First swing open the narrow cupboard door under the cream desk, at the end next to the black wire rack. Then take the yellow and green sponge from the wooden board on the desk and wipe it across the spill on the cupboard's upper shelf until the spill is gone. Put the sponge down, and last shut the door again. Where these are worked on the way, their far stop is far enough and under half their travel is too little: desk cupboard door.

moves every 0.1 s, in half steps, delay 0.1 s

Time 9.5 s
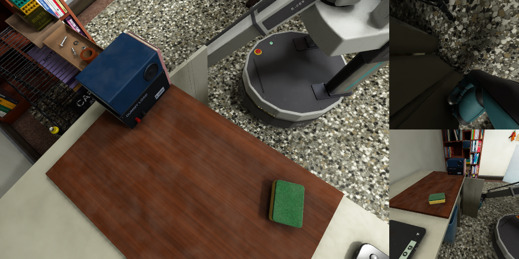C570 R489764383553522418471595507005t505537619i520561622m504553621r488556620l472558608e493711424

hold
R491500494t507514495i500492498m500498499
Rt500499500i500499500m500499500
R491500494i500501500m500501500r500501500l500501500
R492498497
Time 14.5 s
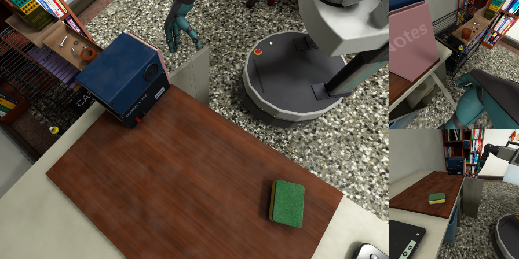C570 R485619362527583451418546533093t515490622i521603619m504605623r487606619l472601599e519572389

R555464412500498512500
R558470410500498512500
R558474408498496512500
R558478406498496512500
R556482408498498512500
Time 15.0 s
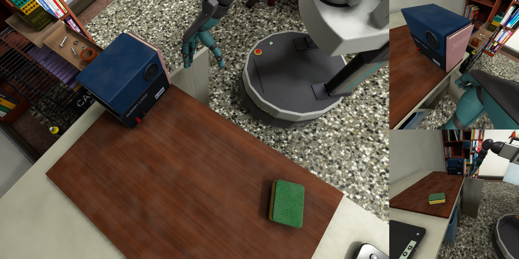C570 R500612338518586453412535532093t515490622i521603619m504605623r487606619l472601599e537567369

R556484408500498514500
R558488406500496514500
R558490406498496512500
R558492406498496512500
R558492408500496514500
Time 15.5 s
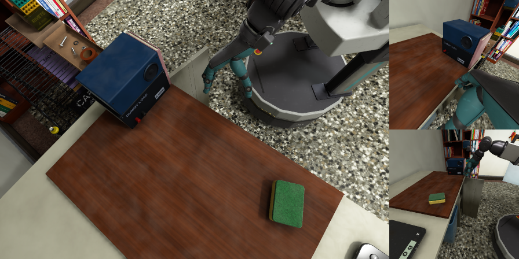C570 R515608312507588453407523530093t515490622i521603619m504605623r487606619l472601599e554566349

R556492408500496514500
R558494406498496514500
R558494406498496514500
R558496406498496514500
R556496406500496514500
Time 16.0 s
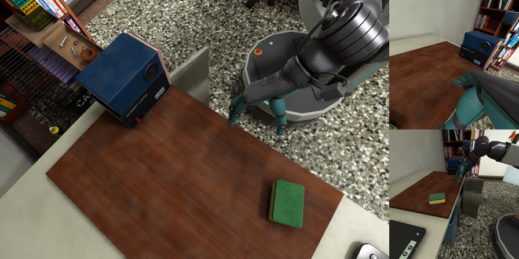C570 R529607290498589454404511527093t515490622i521603619m504605623r487606619l472601599e568567332

R558494406499496516500
R558494408497496516500
R554496410498496514500
R549496415500498512500
R538496431500498510500
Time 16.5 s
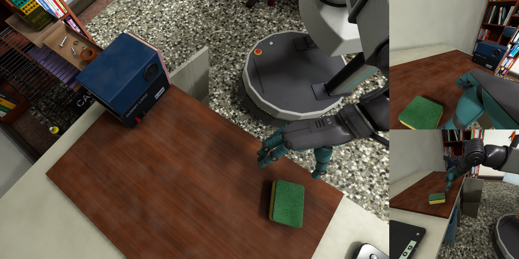C570 R545606262485587454403497524093t515490622i521603619m504605623r487606619l472601599e587570306

R526498454501498508500
R512498478
hold
hold
hold
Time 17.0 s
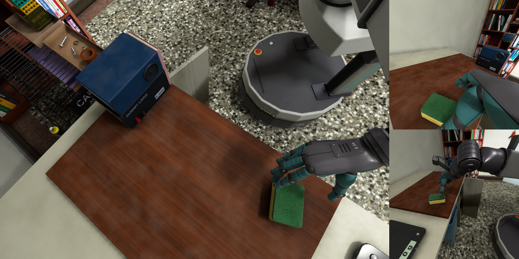C570 R549605256482587454403493523093t515490622i521603619m504605623r487606619l472601599e591570299

hold
hold
R495498503
hold
hold
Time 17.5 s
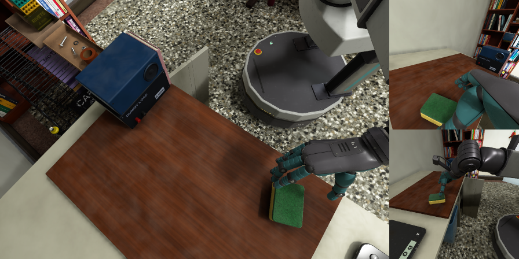C570 R548605256482587454403493523093t515490622i521603619m504605623r487606619l472601599e591570300

R498504500r500499500
R492522488500502500500t500504500i500497501m500496500r500496500l500498501
R486544475498506500500t500508501i500496501m500498500r500496500
R481558468498506500500t500501500i500499500r500500499l499500500
R481560468500504500500t500501500r500499500l500499500
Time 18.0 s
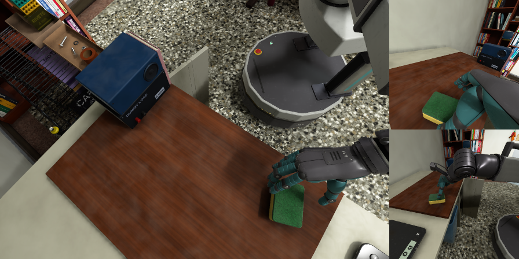C570 R547612252481587454404493526091t515495623i521600620m504603623r487602620l472600599e590574297

R485554471t500512501i500495501m500496500
R489544478t500499500i500501500m500499500l500501500
R494524489t500499500i500499501m500498500l500500501
R496506497t500494499i500501500r500499500l501497502
Rm500501500l500499501
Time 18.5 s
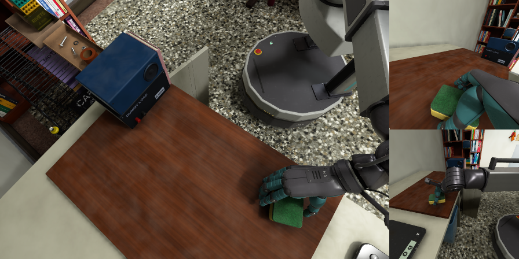C570 R544623246481587454404493527089t515496623i521600620m504600623r487601620l472599600e587585289

Rt500498499i500501500m500501500
Ri500499501m500499500r500499500l500499501
Rt500503500i500495502m500495500r500496500l500496502
Rt500507500i500492502m500491500r500492500l500493503
Rt500510500i500491502m500489500r500490500l500492503
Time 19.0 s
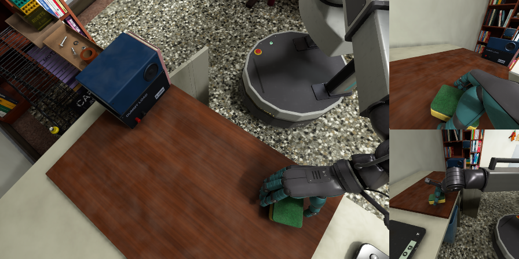C570 R544623247481587454404493527083t515497622i521595622m504596623r488596620l472594602e587585289

Rt500511500i500490502m500489500r500490500l500491503
Rt500511500i500489501m500489500r500490500
Rt500509500i500495500m500496500r500496500l500495502
Rm500496500r500496500
Rt500501500i500498500r500497500l501500500
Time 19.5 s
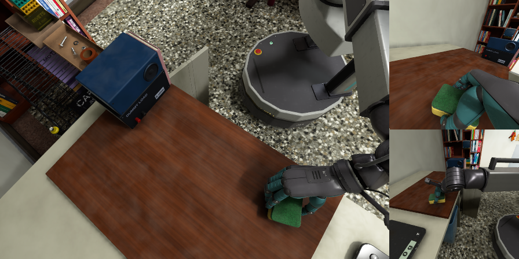C570 R544623247481587454404493527060t515510622i521585623m504584623r488585620l472585606e587585289

Rt500502500l501499500
Rt500503500i500499500m500499500
R498496502t500506499i500496500m500498499r500496500l500495501
R498490502t500507499m500497499r500494500l500494501
R500478502i500496500l500495501
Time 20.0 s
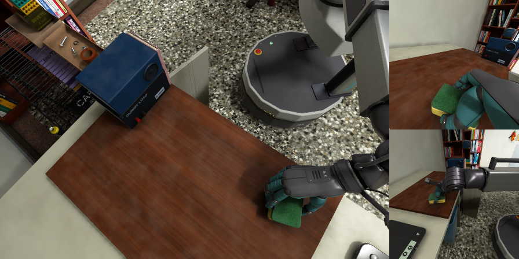C570 R544622247481587454404493527057t516510622i521583623m504582623r488581620l472582606e587585289

R501466504t499505499i500496500m500497500r500496500l500497501
R503458509t499505500r500497500l500498501
R506458511t499505500i500496500r500497500l500498501
R508466512m500498500r500497500l500497500
R506474511t499504499m500498500r500497499
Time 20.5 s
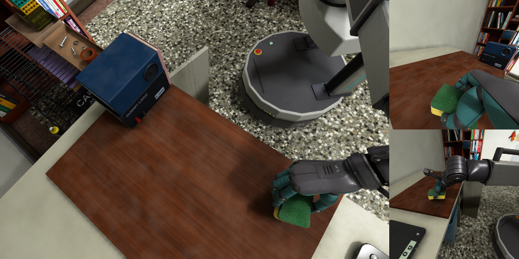C570 R545612248481587454404493527053t516512623i521580623m504580623r487576620l472577607e589576291

R503486509m500498500r500497499l501498500
Rm500498500r500497500
Rt499502500l500498501
hold
R497498506
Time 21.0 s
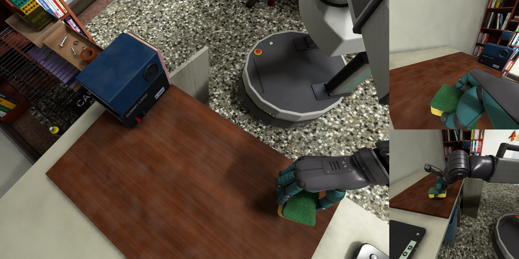C570 R546611249481587454404493527052t516512623i521579623m504579623r487574620l472575608e589575292

R497498528500498498500t499503499m500498500r500497499
R499498557499496494500l501499500
R500498585502496490500
R503500602504496488500
R504500610504496487500
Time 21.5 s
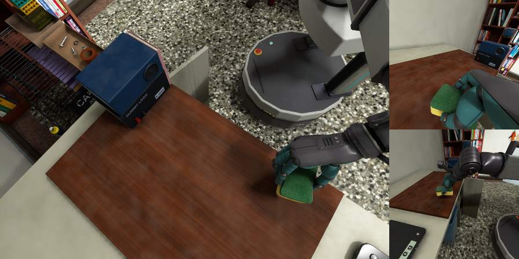C570 R547611265487588455403498524051t517512622i521579623m504578623r487573619l472574608e588573309

R504502612506496487500
R500506611509496485500
R498514611509494485500
R490528606509494483500
R482544598511494484500
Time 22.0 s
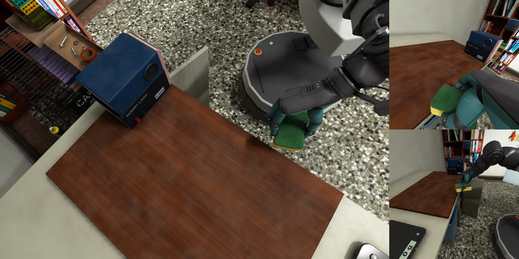C570 R548614295501591459402510519051t517512622i521579623m504578623r487573619l472574608e584573336

R466560582510494488500
R454574567508494489500
R447582552505494493500
R442584543503492496500
R441586537502492498500
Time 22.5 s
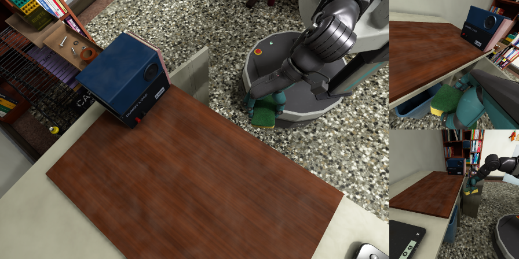C570 R537634312512593465402517514051t517512622i521579623m504578623r487573619l472574608e572587350

R440588533500492500500
R440590531498492502500
R440592531497492506500
R444590531495490507500
R446590534494490509500
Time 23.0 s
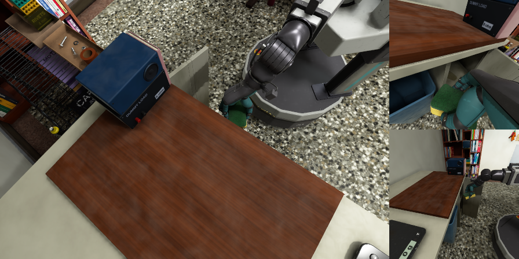C570 R522658320513592464401516504051t517512622i521579623m504578623r487573619l472574608e559607359

R447590538494490511500
R449592538494488513500
R451592540493488515500
R453592541495490517500
R454590543497490518500
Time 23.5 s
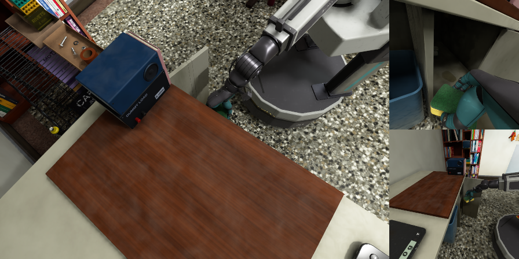C570 R509683330507591460400504493051t517512622i521579623m504578623r487573619l472574608e551630370

R459586542497490516500
R468568533498494512500
R476548524500498510500
R486526512
R495510505
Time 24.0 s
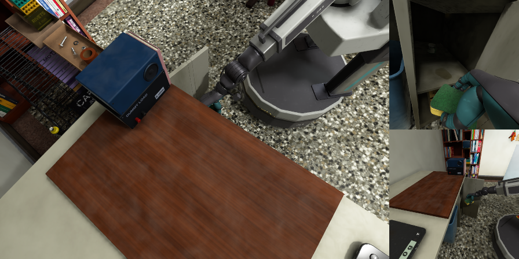C570 R501698337500591459401494488051t517512622i521579623m504578623r487573619l472574608e547644377

hold
hold
hold
hold
hold
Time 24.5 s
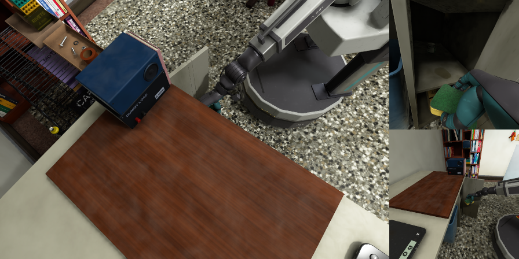C570 R501699338500591460401494488051t517512622i521579623m504578623r487573619l472574608e547645377

R500498500
hold
R500500500
R500500500500498500500
hold
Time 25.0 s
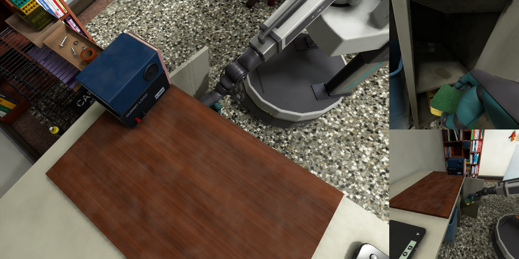C570 R501699337500592460401494487051t517512622i521579623m504578623r487573619l472574608e547645377

R487504494498502500500
R469510479496506499500
R450518461494512499500
R434522448492516501500
R422526442492516501500
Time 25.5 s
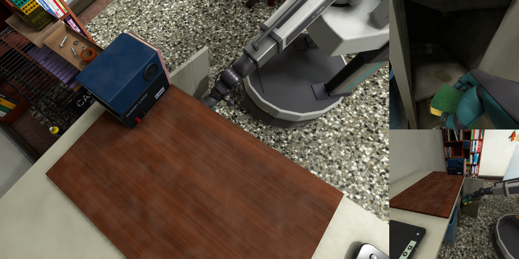C570 R491702330497590456400494495051t517512622i521579623m504578623r487573619l472574608e539650369

R419528440492518501500
R426528447492516501500
R436528457493512503500
R448530471496508501500
R456534483
